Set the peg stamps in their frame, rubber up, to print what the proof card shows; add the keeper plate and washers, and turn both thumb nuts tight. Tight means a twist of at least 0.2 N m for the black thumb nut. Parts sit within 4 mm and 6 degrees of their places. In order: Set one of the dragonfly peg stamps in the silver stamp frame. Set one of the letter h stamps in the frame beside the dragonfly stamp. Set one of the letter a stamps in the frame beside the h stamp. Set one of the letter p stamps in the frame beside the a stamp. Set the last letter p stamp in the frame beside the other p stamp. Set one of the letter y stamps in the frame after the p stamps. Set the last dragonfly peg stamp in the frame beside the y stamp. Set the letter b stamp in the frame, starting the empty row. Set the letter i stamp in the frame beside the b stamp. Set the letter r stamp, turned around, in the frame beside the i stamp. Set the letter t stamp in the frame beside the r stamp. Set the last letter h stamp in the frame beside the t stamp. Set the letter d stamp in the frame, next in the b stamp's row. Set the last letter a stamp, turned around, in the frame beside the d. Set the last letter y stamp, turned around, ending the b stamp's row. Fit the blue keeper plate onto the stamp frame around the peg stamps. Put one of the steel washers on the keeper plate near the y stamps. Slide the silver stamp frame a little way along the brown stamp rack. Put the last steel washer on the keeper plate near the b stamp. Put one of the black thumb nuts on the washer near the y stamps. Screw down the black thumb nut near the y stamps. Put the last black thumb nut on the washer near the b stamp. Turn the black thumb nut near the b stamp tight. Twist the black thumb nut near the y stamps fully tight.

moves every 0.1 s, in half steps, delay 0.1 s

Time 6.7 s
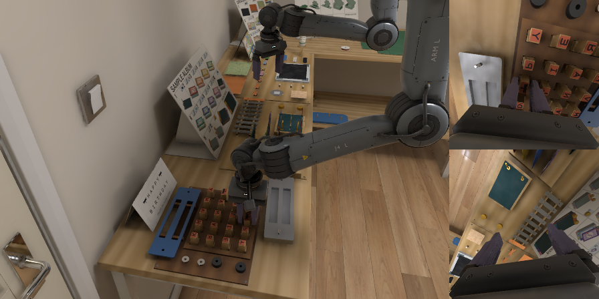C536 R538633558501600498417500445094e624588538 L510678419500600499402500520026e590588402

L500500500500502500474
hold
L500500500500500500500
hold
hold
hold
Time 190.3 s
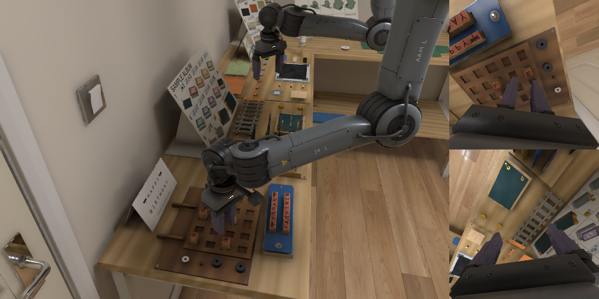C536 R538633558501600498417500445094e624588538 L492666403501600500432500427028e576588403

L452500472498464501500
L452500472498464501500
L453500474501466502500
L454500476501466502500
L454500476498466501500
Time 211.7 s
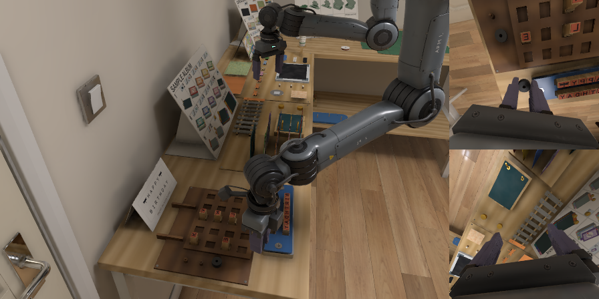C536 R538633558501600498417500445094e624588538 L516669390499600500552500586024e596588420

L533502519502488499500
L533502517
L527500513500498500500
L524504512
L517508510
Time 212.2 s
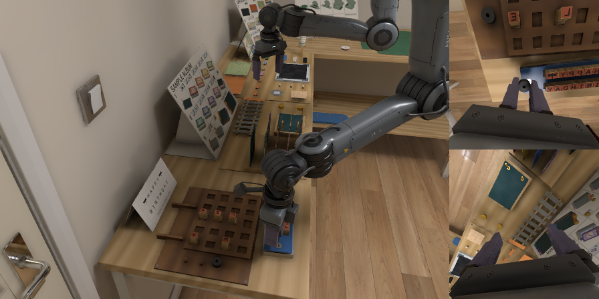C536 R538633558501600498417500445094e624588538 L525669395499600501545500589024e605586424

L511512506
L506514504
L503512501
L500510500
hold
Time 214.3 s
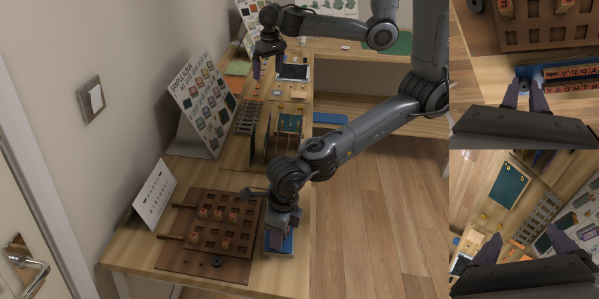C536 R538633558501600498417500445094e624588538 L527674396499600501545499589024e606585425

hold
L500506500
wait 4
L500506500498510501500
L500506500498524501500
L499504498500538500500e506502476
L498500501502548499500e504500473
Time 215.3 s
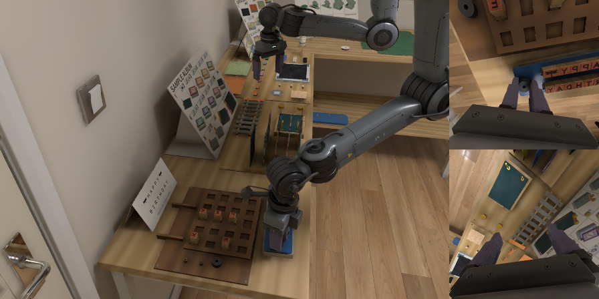C536 R538633558501600498417500445094e624588538 L527675396500600500556500583024e607585423

L500498500500554500500
L500498500501554502500
L500500500500552500500
L500500500500552500500
L500500500500552500500
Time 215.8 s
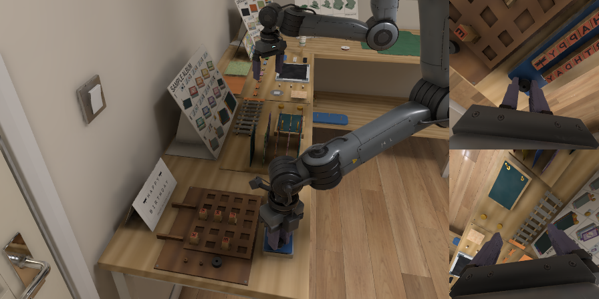C536 R538633558501600498417500445094e624588538 L527675396500600500589500545024e608585415

L500500500502552499500
L500500500502554499500
L500500500500554500500e496498463
L500500500500552500500e496498458
L500500500500552500500
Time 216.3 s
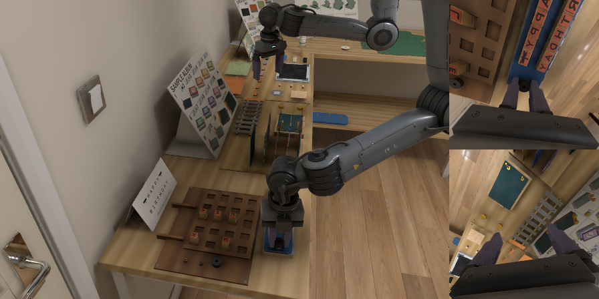C536 R538633558501600498417500445094e624588538 L527675396500600500600500495024e608585406

L501500502502552499500
L500500500502552499500
L500500500500552500500
L500500500500552500500
L500500500500552500500
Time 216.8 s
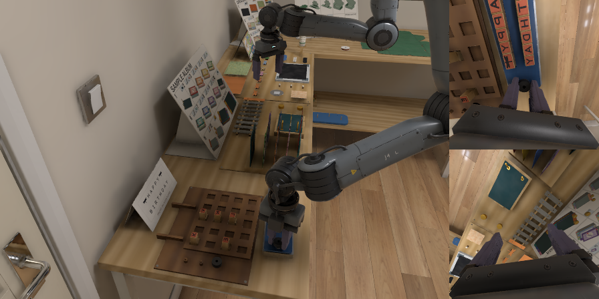C536 R538633558501600498417500445094e624588538 L527675396501600500585499447024e607583396

L500500500500554500500
L500500500502552499500e483488453
L500500500502552499500e481486454
L500500500500552500500
L502500499500552500500
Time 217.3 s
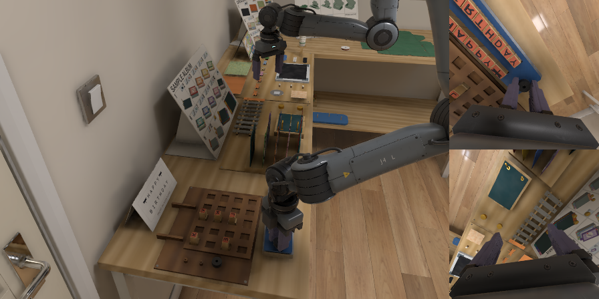C536 R538633558501600498417500445094e624588538 L527675397501600500547500412024e603580384

L502500499500554500500
L500500500500552500500
L500500500502552499500
L500500500502550499500
L499500498500542500500
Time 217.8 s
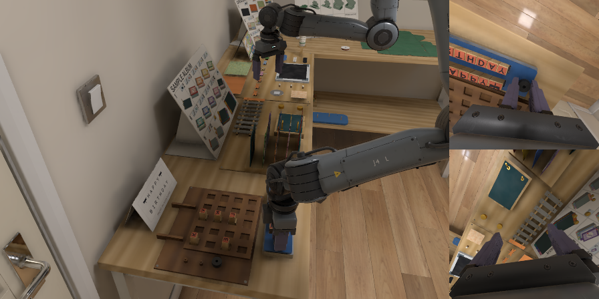C536 R538633558501600498417500445094e624588538 L527675397501600500503500400024e597576373

L500500500500530500500
L500500500500514500500
hold
L500500500500500500500
hold
L500498500500502500500
L500498500500514500500
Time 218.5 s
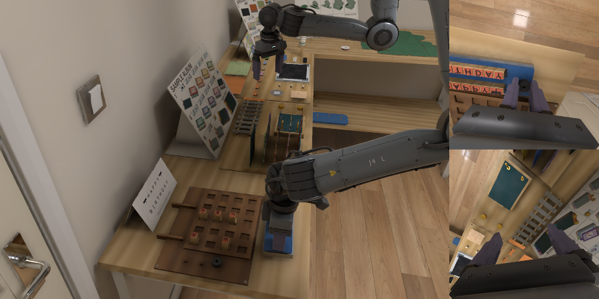C536 R538633558501600498417500445094e624588538 L527675397501600500479500402024e594574369

L502500499500530500500
L499500498500548500500
L499500498500562500500
L499500498500566500500
L502500499500568500500
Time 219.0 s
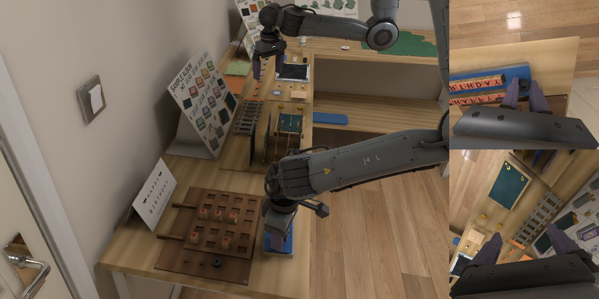C536 R538633558501600498417500445094e624588538 L527675397500600500447500415024e589571364

L501500497500568500500
L499500498500566500500
L499500498500566500500
L499500498500566500500
L499500498498568501500
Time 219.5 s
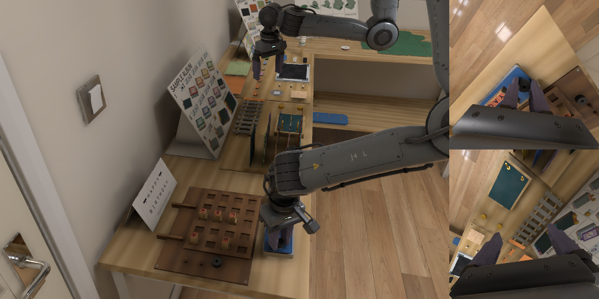C536 R538633558501600498417500445094e624588538 L527675397500600500406500465024e581565356

L499500498498568501500
L497500499500566500500
L497500499500566500500
L499498498500568500500
L499498498500568500500
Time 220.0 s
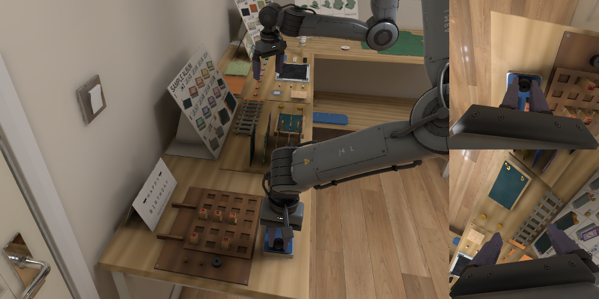C536 R538633558501600498417500445094e624588538 L528676397499600500404500529024e573561353

L497500499500568500500
L499500498498564501500
L499500498498552501500
L499500498500536500500
L499500498500520500500
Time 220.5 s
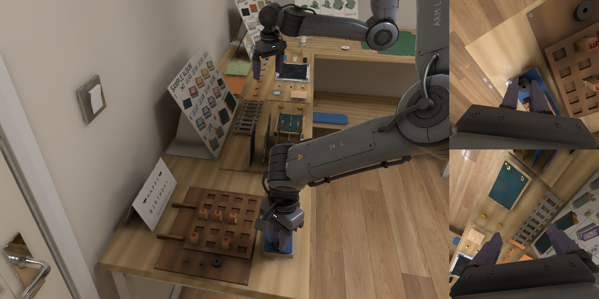C536 R538633558501600498417500445094e624588538 L528675396499600500435500576024e567557351

hold
hold
L499500498500498500514
L499500498500498500512
hold
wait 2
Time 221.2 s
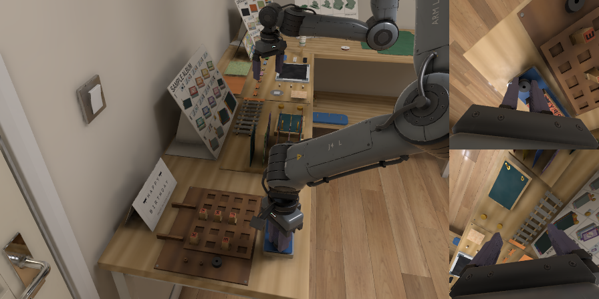C536 R538633558501600498417500445094e624588538 L528675396499600500445499584024e566557351

hold
L501500502500500500500
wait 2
L501500502
L501502502
L501502502
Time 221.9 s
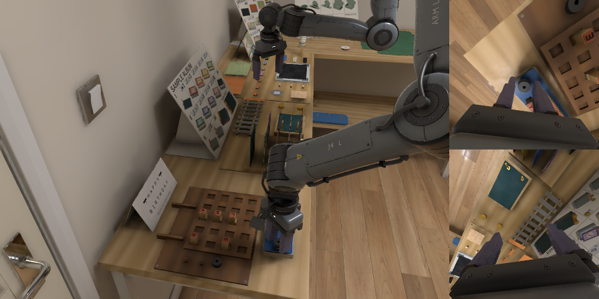C536 R538633558501600498417500445094e624588538 L528675396499600500445500584036e566557351

hold
hold
L500500500500482500500
L502500499500458500500
L502500499500436500500
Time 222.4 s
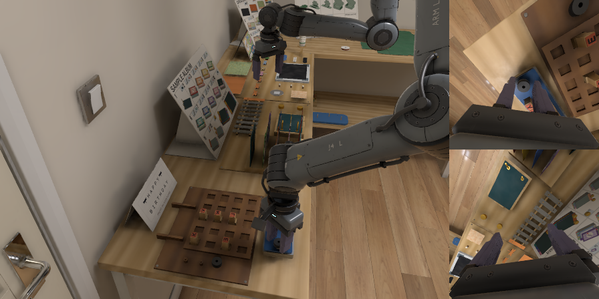C536 R538633558501600498417500445094e624588538 L528676397499600500437500578036e566557351

L500500500500418500500
L498500501500410500500
L500500500500410500500e536524514
L500500500500410500500
L501500502500410500500
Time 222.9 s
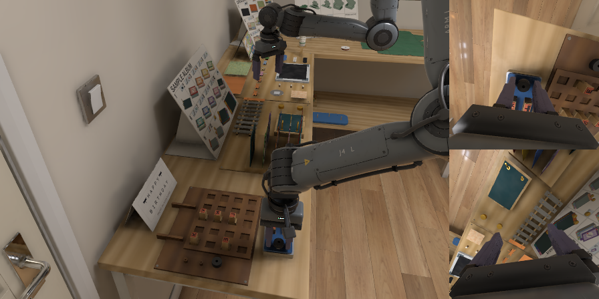C536 R538633558501600498417499445094e624588538 L528676397500600500400500509036e574562353

L500500500500410500500
L500502500500410500500
L500502500500410500500
L498500501499410498500
L500500500499410498500
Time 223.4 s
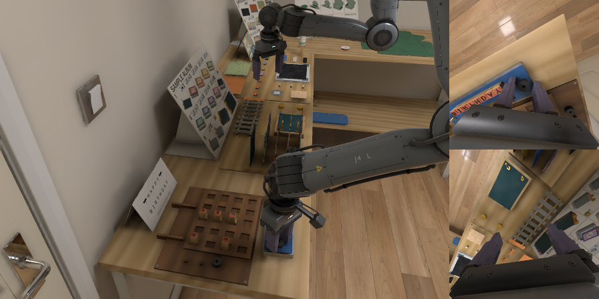C536 R538633558501600498417500445094e624588538 L527676397500600500429500429036e584568359

L501500502500410500500
L503500501498410501500e547528552
L498500501498410501500e545530559
L498500501500412500500
L499500498500412500500
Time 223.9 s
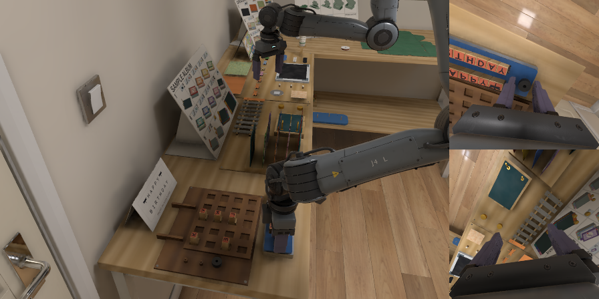C536 R538633558501600498417500445094e624588538 L527676397501600500501500400036e596576373

L500500500500410500500
L501500502500410500500
L501500502498412501500
L500500500498410501500
L500500500500410500500
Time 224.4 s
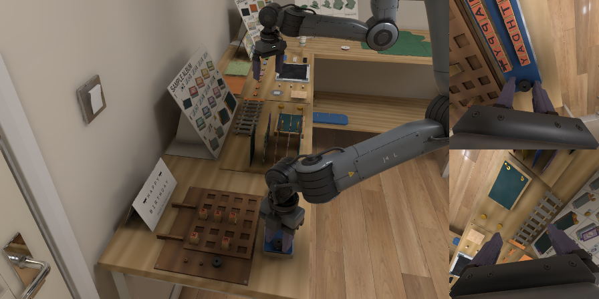C536 R538633558501600498417500445094e624588538 L527676396501600501582500443036e605583392

L500500500500412500500e513508559
L500500500498412501500e509504550
L499498498498410501500e507504551
L498498501498410501500
L498500501500412500500
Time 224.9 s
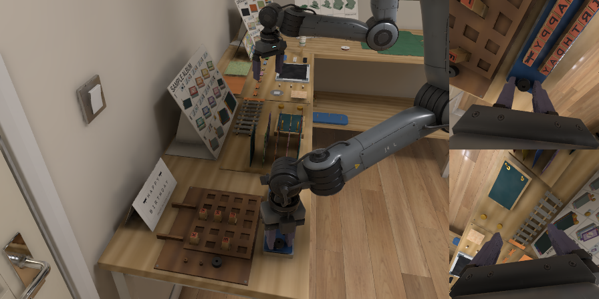C536 R538633558501600498417500445094e624588538 L527676396500600501596500526036e608585409

L499500498500412500500
L499500498498414501500
L499500498498430501500
L500500500499452498500
L500500500499474498500
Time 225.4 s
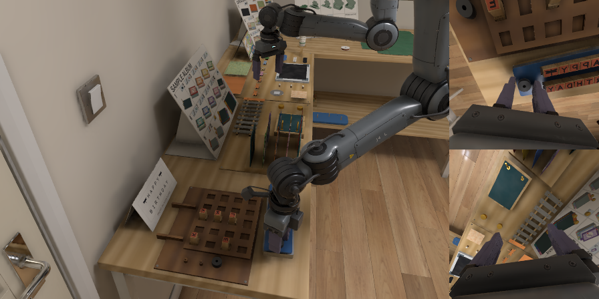C536 R538633558501600498417500445094e624588538 L528676396499600501551499586036e607585423

hold
L500500500
hold
L500500500500502500464
L500500500
hold
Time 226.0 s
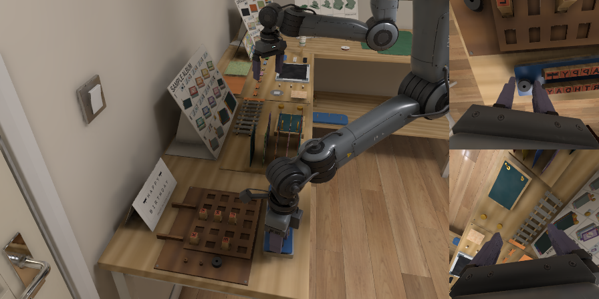C536 R538633558501600498417500445094e624588538 L528676396500600501545499589036e606585424

hold
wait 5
L498502501
hold
hold
L498502501499516503500e507498484
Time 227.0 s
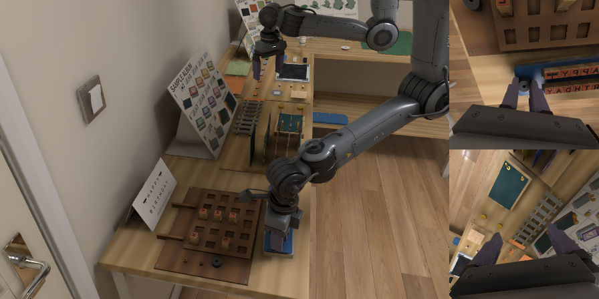C536 R538633558501600498417500445094e624588538 L528676396500600501546499589024e606585424

L498502501499534503500
L498502501500552500500
L498502501500568500500
L498502501498576501500
L498502501500576500500
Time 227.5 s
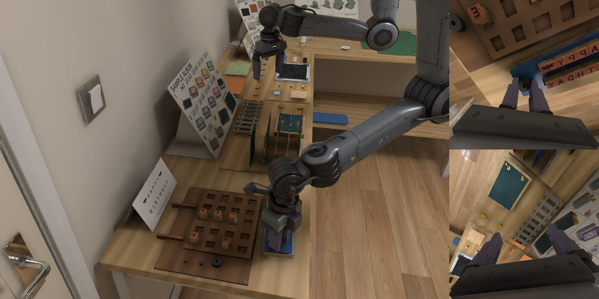C536 R538633558501600498417500445094e624588538 L527676396500600501575499566024e608585419

L498502501500576500500e500498452
L498502501501576502500e500498446
L498502501501576502500
L498502501500574500500
L498502501500574500500
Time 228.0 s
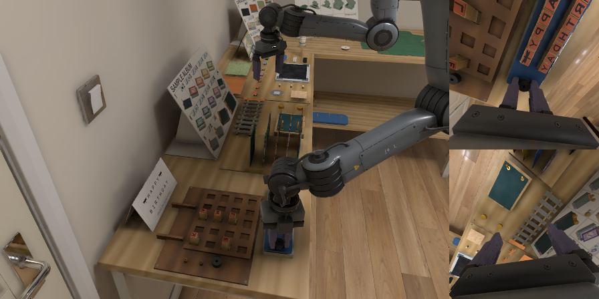C536 R538633558501600498417500445094e624588538 L527676396500600501600500500024e608585406

L498502501500576500500
L498502501500576500500e487488434
L500502500501576502500
L500500500500576500500
L500500500500576500500
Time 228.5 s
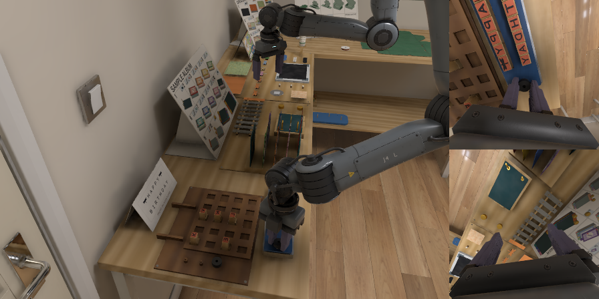C536 R538633558501600498417500445094e624588538 L527676396501600501575500434024e605582391

L500500500501576502500
L500500500498574501500
L499500498500574500500
L499500498500572500500
L499500498500558500500
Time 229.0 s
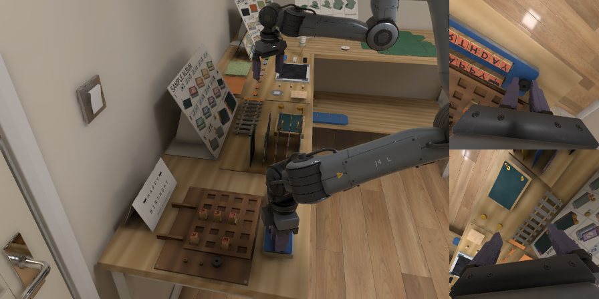C536 R538633558501600498417500445094e624588538 L527676397501600500513500401024e598577375

L499500498500542500500
L499500498498522501500
hold
L499500498500500500500
hold
